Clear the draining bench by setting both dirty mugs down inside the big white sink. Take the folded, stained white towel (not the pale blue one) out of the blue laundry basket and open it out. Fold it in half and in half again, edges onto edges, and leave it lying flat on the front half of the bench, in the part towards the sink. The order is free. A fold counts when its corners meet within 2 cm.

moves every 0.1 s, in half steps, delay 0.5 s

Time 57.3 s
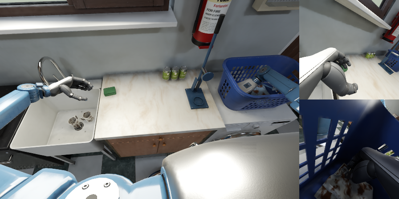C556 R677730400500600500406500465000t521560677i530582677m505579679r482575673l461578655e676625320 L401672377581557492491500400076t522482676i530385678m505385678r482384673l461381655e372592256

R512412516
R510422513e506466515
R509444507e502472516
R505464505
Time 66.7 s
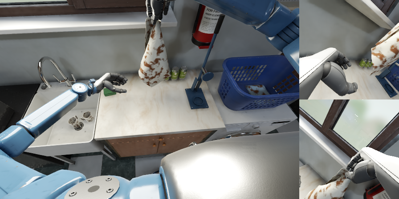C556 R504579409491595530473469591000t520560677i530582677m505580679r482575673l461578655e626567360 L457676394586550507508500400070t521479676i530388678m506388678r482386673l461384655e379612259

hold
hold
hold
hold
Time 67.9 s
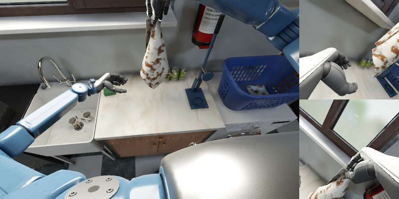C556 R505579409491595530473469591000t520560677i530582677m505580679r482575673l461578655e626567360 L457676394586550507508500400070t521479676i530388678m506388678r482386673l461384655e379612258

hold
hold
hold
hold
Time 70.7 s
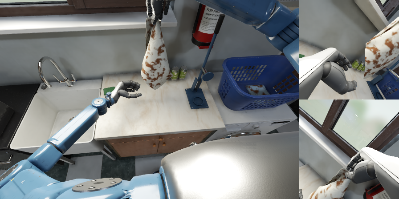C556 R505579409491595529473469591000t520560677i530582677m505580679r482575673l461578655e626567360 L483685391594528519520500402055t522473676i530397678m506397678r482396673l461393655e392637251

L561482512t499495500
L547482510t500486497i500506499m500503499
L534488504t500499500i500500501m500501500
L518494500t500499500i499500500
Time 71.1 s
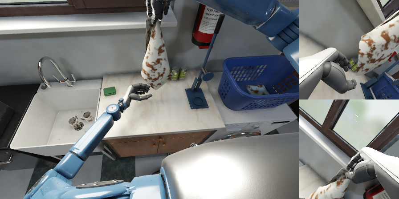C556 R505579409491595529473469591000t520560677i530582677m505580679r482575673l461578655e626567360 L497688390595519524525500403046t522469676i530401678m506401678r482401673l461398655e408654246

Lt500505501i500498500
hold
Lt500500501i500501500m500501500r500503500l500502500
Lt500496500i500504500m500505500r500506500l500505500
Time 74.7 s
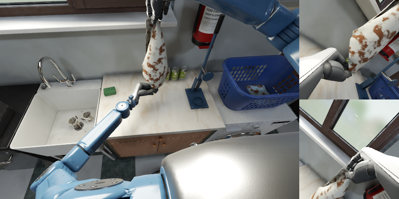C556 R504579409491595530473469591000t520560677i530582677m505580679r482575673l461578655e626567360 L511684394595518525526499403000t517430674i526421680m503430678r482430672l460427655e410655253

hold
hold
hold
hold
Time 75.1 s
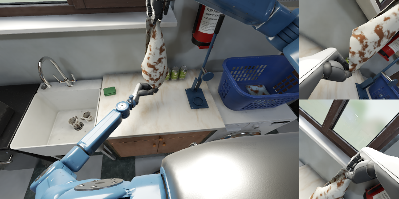C556 R504579409491595530473469591000t520560677i530582677m505580679r482575673l461578655e626567360 L511684394595518525526499403000t517431674i526420680m503430678r482430672l460427655e410654253

hold
hold
hold
hold
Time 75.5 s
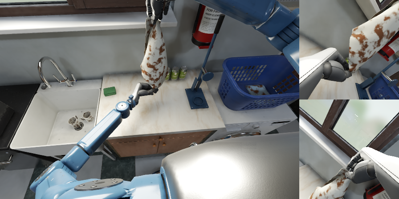C556 R504579409491595530473469591000t520560677i530582677m505580679r482575673l461578655e626567360 L511684394595518525526499403000t517431674i526420680m503430678r482430672l460427655e410654253

hold
hold
hold
hold
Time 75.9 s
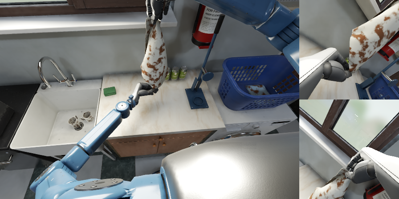C556 R504579409491595530473469591000t520560677i530582677m505580679r482575673l461578655e626567360 L511684394595518525526499403000t517431674i526420680m503430678r482430672l460427655e410654253

hold
hold
hold
hold
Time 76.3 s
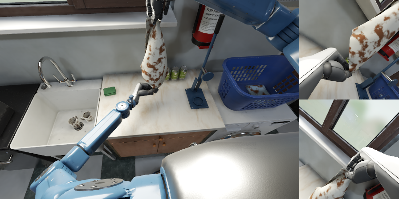C556 R504579409491595530473469591000t520560677i530582677m505580679r482575673l461578655e626567360 L511684394595518525526499403000t517431674i526420680m503430678r482430672l460427655e410654253

hold
hold
hold
hold
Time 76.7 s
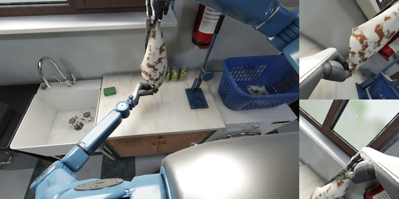C556 R504579409491595530473469591000t520560677i530582677m505580679r482575673l461578655e626567360 L511684394595518525526499403000t517431674i526420680m503430678r482430672l460427655e410654253

hold
hold
hold
hold
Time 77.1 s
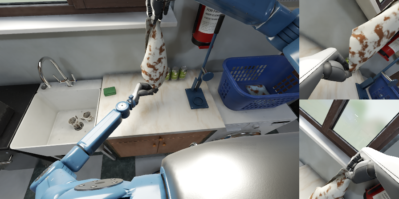C556 R504579409491595530473469591000t520560677i530582677m505580679r482575673l461578655e626567360 L511684394595518525526499403000t517431674i526420680m503430678r482430672l460427655e410654253

Le516512500
hold
Le525522493
hold
Le534528488
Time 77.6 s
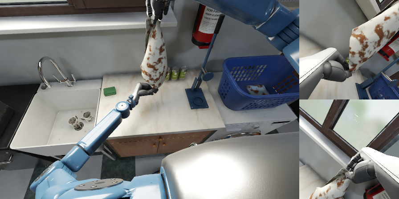C556 R504579409491595530473469591000t520560677i530582677m505580679r482575673l461578655e626567360 L511684394595518525526499403000t517431674i526420680m503430678r482430672l460427655e410654253

Le540530485
L504498497e547536482
Le548536484
L504496499e555538483
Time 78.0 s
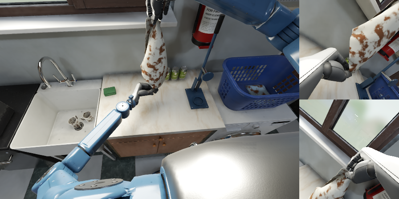C556 R504579409491595530473469591000t520560677i530582677m505580679r482575673l461578655e626567360 L511684394595518525526499403000t517431674i526420680m503430678r482430672l460427655e412656252

R506498499 L498498500502500502500e544528488
R510500501498498500500 L488500500501500506500e514508502
R519506509496496497500 L471504504498502512500
R532514516494492497500 L446506509497504522500
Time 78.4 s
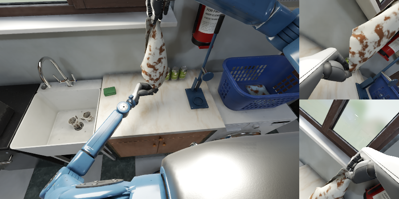C556 R504579409491595529473469591000t520560677i530582677m505580679r482575673l461578655e626567360 L511685394595518525525499403000t517431674i526420680m503430678r482430672l460427655e418661248

R544524522494490497500e545518492 L425506514496504532500
R557532526492490497500e554520489 L409502516495504538500
R565540525490490497500e560524486 L401496515493506539500
R574548524490490497500 L395490517493506539500
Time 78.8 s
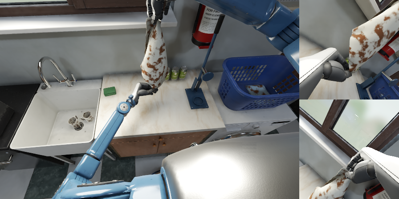C556 R505579409491595529472469591000t520560677i530582677m505580679r482575673l461578655e626567360 L511685394595519525525500403000t517431674i526420680m503430678r482430672l460427655e424665245

R574556522492490497500 L393476518495506538500
R574566520492490497500 L395468518495506538500e445430533
R570578517492490497500 L398458521493504537500e451430536
R566586517492490497500 L404448524493504537500e459434539
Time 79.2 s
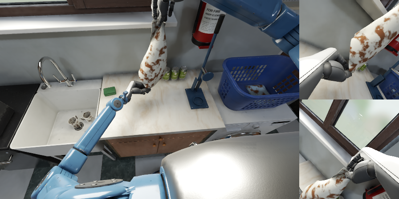C556 R512584413492597524466474590000t520560677i530582677m505580679r482575673l461578655e634569358 L496687396590538522523501403000t517430674i526420680m503430678r482430672l460427655e410655250

R560594516492490497500 L412442525493506535500e466440542
R551600513492490497500 L420436526495506536500
R541606511490492497500 L430432527495506536500
R531610510491492495500e512542485 L442428531495506538500
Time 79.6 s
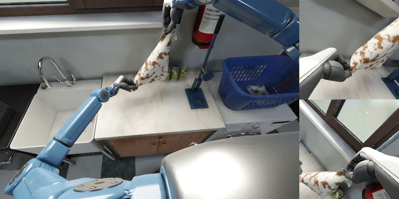C556 R527596418493598518459481589000t520560677i530582677m505580679r482575673l461578655e648576354 L473686400578560517519502402000t517430674i526420680m503430678r482430672l460427655e397641254

R519610511493490495500e501538490 L449430532493506537500
R509606511492488497500e491538495 L461434533493506539500
R501602510492490497500 L470440532493506539500
R495590509492492497500 L480448530495506538500
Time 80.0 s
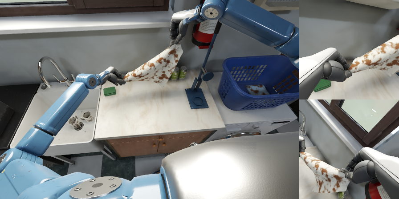C556 R537612421494599513452486587000t520560677i530582677m505580679r482575673l461578655e659585349 L456677404564576512516502401000t517430674i526419680m504430678r482430672l460427655e388628260

R491574507494492497500 L487458524496504532500
R491546505498494498500t506538482 L492472515497502522500
R494522501 L497482506498502512500
R499504496
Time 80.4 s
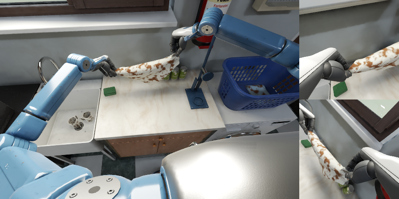C556 R542638424497600505445495583000t520560677i530582677m505580679r482575673l461578655e661593346 L441663411540592506512501401000t518430674i526419680m504430678r482430672l460427655e386618271

R501498496500500500500
R503496496 L504498497500500502500
L504498499
hold
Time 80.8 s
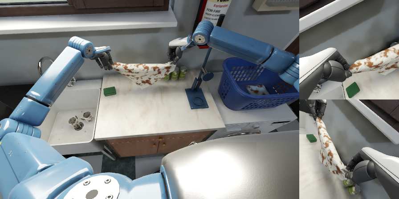C556 R541654426500600500440500580000t520560677i530582677m505580679r482575673l461578655e657600346 L436656417519598502509500400000t518430674i525419680m504430678r482430672l460427655e388614281

hold
hold
hold
hold
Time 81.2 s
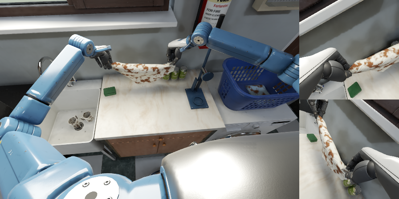C556 R540655425500600500440500580000t520560677i530582677m505580679r482575673l461578655e656600346 L436655417518598501508500400000t518430674i525419680m504430678r482430672l460427655e388613281

hold
R503510496 L503510496499500504500
R503528492500502500500 L505526493499500510500
R504556484500504500500e495526493 L508554483498500518500
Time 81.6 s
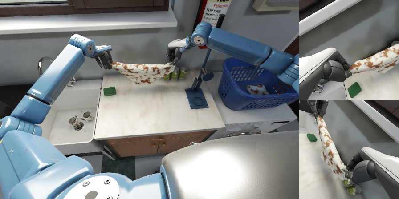C556 R540655426500600500440500580000t520560677i530582677m505580679r482575673l461578655e656600346 L436655417517599501508500400000t518430674i525419680m504430678r482430672l460427655e388613282

R505576474500504500500e498536488 L512572473499500522500
R508584457502504500500e507544479 L512582453499500520500
R508580437e514550472 L511580433500500516500
R509572418e522544469 L509572416
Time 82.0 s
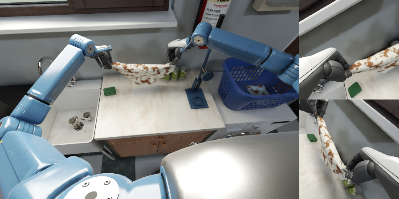C556 R540655426500600500440500580000t520560677i530582677m505580679r482575673l461578655e656600346 L436655417517599501508500400000t518430674i525419680m504430678r482430672l460427655e389613282

R510568411 L510566409
R510564409 L508562406
R510564409 L510562409
R512564409 L510564409
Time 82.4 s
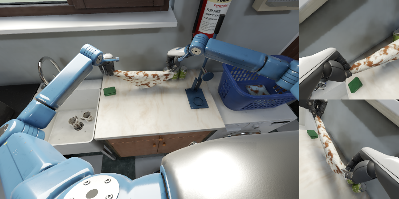C556 R541670421500600499442500582000t520560677i530582677m505580679r482575673l461578655e657607343 L436670412504600500509500400000t518430674i525419680m504430678r482430672l460427655e389617279

R510564409e517536466 L510562409
R512564409e517534466 L508562406
R510562409498500500500e515536464 L508560406
R510564407e513540459 L508562404
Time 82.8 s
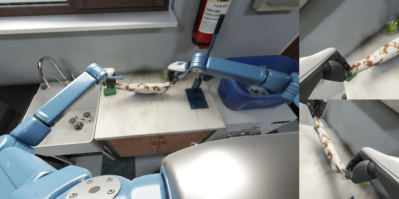C556 R542684404499600501443499582000t520560677i530582677m505580679r482575673l461578655e663616335 L438684395500600501509501400000t518430674i525419680m504430678r482430672l460427655e385619266

R510562409e511540459 L510560409
R509558412e509538461 L509558412
R508554420e507534463 L508552420
R508540441e504524472 L506538438
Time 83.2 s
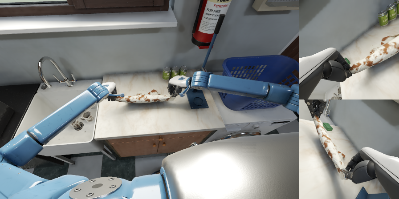C556 R544697386499600501442499582000t520560677i530582677m505580679r482575673l461578655e669624327 L439697377500600501509501400000t518430674i525419680m504430678r482430672l460427655e381618252

R505526460e500514484 L503524460
R502510482 L504510482
L503502494
hold
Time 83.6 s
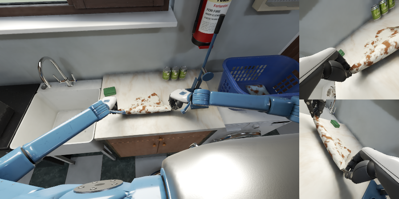C556 R545710367500600500443500582000t520560677i530582677m505580679r482575673l461578655e672632318 L441710358500600501509501400000t518430674i525419680m504430678r482430672l460427655e378617241

hold
hold
hold
hold
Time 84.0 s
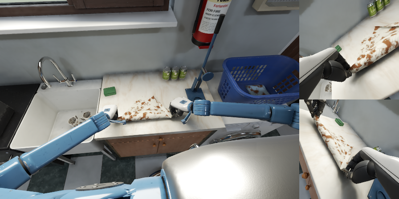C556 R546716358500600500442500582000t520560677i530582677m505580679r482575673l461578655e673636313 L441716349500600501509501400000t518430674i525419680m504430678r482430672l460427655e378616236

L503496496
hold
hold
hold
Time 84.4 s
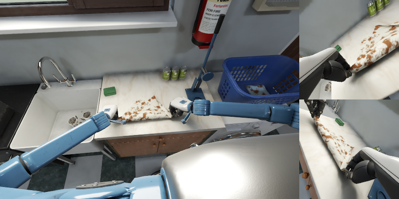C556 R546716359500600500442500582000t520560677i530582677m505580679r482575673l461578655e673636313 L441716349500600500509500400000t518430674i525419680m504430678r482430672l460427655e378616236

Rm501486494
Rt505528487i499487495m501490495r500502500l500502500
Rt503506496i500496499m501499498r500507500l500507500
Rt502489500i500503501m501505499r500511500l500509500
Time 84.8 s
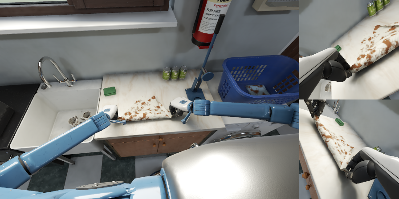C556 R546716359500600500442500582000t520560677i530582677m505580679r482575673l461578655e673636313 L442716349500600500509500400000t518430674i525419680m504430678r482430672l460427655e378616236

Rt501487501i500505501m500506500l500509500
Rt500486501i500505501m500506500
Rt500494500i500502500m500502500
Rt500499500
Ri500501500m500501500r500502500l500501500
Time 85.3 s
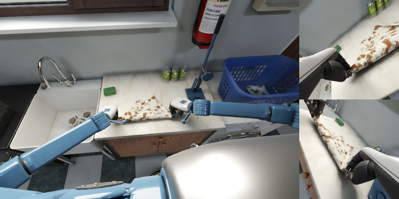C556 R546716359500600500442500582001t521559676i530582677m506581678r482580673l461583655e673636313 L442716349500600500509500400000t518430674i525419680m504430678r482430672l460427655e378616236

R506492499t500497500i500505500m500505500r500505500l500505500
R510482499t500493500i500508500m500508500r500508500l500508500
R512472500t500490500i500510500m500510500r500510500l500510500
R510466501500498500500t500489500i500510500m500510500r500510500l500510500
